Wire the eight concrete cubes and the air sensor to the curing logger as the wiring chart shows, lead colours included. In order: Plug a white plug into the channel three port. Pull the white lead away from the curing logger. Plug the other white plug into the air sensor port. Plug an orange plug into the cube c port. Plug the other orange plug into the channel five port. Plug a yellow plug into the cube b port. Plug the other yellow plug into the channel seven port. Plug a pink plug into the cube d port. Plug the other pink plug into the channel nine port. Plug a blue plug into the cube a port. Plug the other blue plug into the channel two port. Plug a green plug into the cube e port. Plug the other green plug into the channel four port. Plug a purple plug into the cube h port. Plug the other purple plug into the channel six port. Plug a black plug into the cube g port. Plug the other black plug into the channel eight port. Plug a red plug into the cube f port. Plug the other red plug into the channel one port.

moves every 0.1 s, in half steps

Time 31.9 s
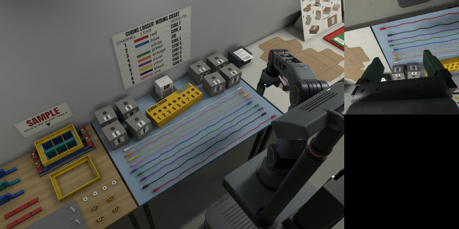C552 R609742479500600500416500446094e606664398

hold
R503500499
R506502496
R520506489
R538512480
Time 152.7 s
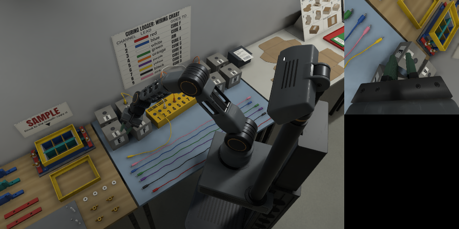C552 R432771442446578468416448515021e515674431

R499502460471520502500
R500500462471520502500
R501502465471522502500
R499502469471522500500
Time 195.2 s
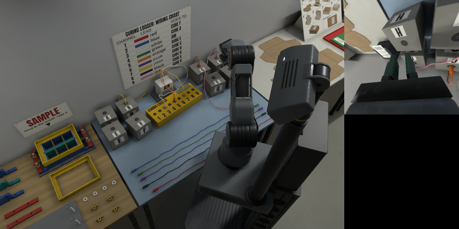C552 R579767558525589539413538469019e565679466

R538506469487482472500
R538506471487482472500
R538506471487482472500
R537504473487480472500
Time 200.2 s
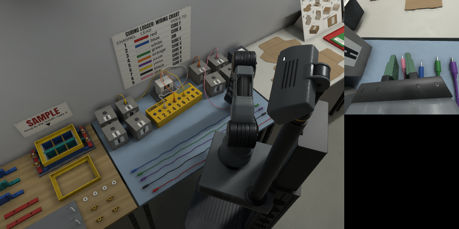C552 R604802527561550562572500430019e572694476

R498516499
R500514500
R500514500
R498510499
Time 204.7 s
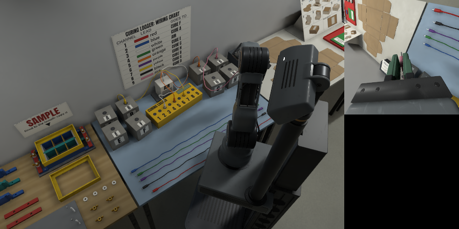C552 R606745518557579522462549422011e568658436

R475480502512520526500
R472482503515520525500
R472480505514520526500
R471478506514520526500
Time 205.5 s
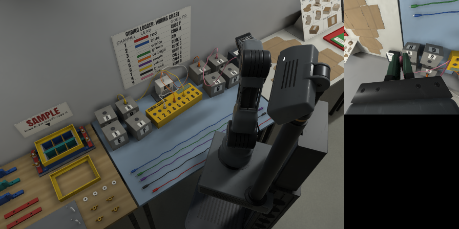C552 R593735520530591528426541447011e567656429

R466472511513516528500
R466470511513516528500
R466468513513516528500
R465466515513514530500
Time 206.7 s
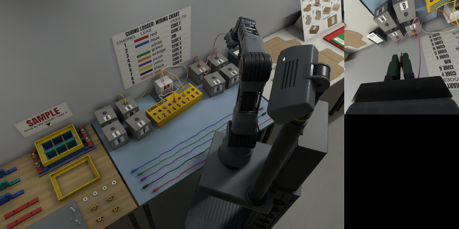C552 R566713530486587547405501469011e565654423

R413462526501474503500
R411464525500472500500
R412468524500470500500
R414476524499472502500
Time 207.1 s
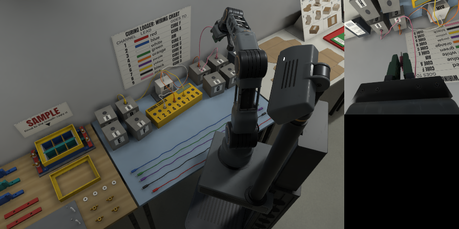C552 R548705535476587543413500451011e563656429

R414494524501474503500
R415514523502476501500
R420534521502478501500
R430548518500482500500
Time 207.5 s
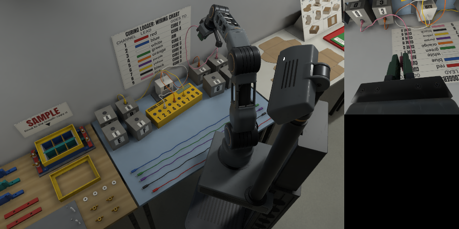C552 R530707540468587539423500437011e559659437

R444566512500486500500
R460578506500490500500
R479588497500494500500
R491592491
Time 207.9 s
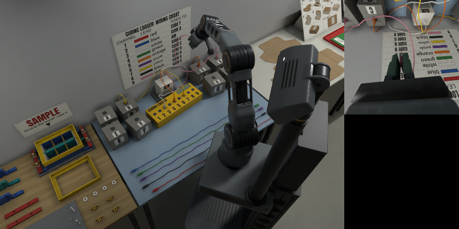C552 R521723542466587536428500431011e556662443

R497594488
R500594485
R505596485
R508598484
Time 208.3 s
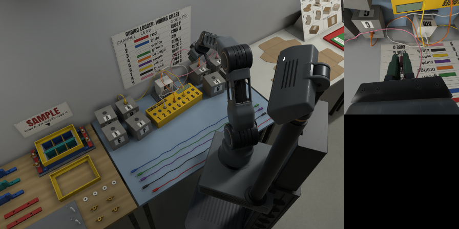C552 R521743539465587536428500430011e555664446

R508598482
R509596480
R513594477
R513590475
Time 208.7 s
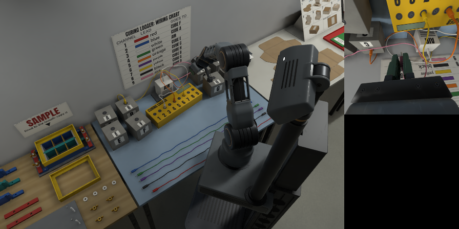C552 R523764535465587536428500431011e554668452

R512582479
R508574484
R505560489
R503548493
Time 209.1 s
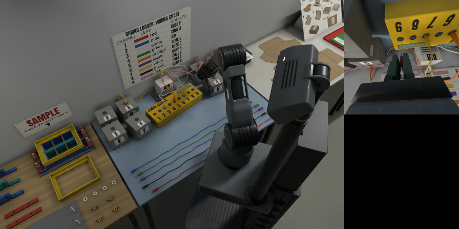C552 R524779531466587536428500431011e553673458

R501532498
R500522500
R500512500
hold
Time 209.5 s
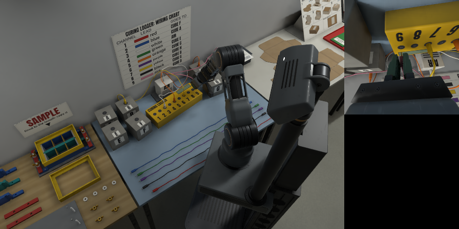C552 R525785531466587536428500431011e553675461

hold
R500500500
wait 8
R498502499
R499506497501500503500
R499510497
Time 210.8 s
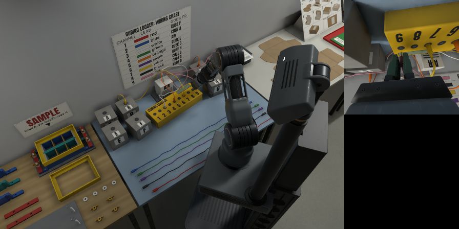C552 R524785531465587536428500431011e552676461

R500512500
R498512499
R498512499
R500512500
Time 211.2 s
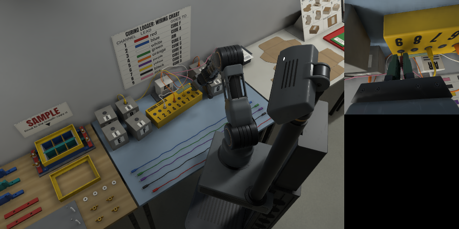C552 R524788531465586536428499431011e552677463

R500510500
R500508500
R500506500
R500506500
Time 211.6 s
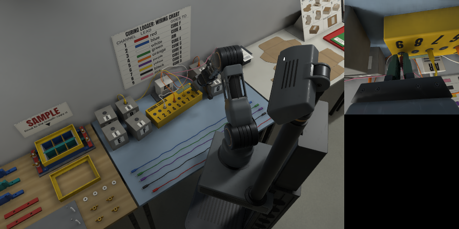C552 R524789531464586536428500431011e552678464

R499506497
hold
R500502500
R498502499
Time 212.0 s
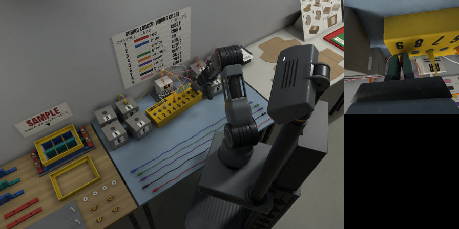C552 R524790531465586536428500431011e552678464

hold
hold
hold
R501504498
R500506500
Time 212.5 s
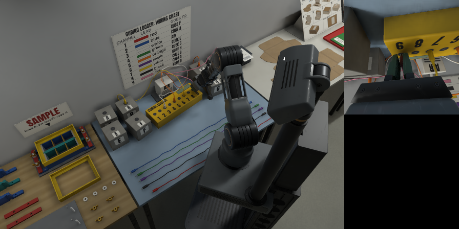C552 R524790531465586536428500431011e552678464

R498510499
R498514499
R498516499
R501518498
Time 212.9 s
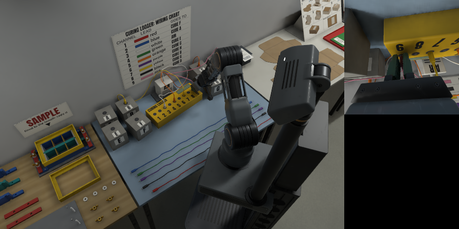C552 R524791531464586537428500431011e552679465

R499518497
hold
R501516498
hold
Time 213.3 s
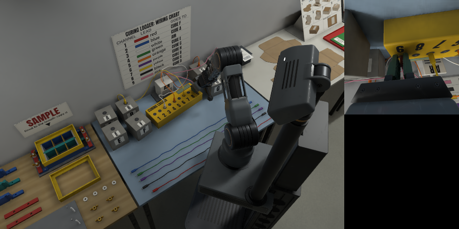C552 R524792531464586537428500431011e552680465

hold
R501512498
R501508498496500498500
R501504498
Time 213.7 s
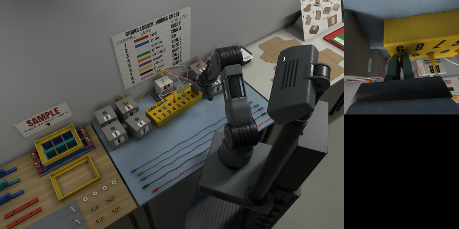C552 R524792531464586537428499430011e552679465

R501502498
R501500498
R501498498
hold
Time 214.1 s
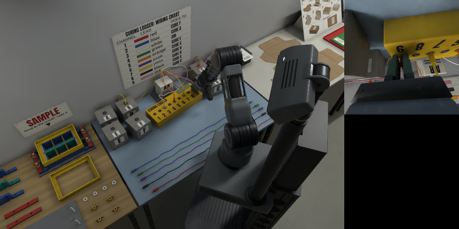C552 R524792531464586536428499431011e552679465

R501496498
hold
hold
R501498498
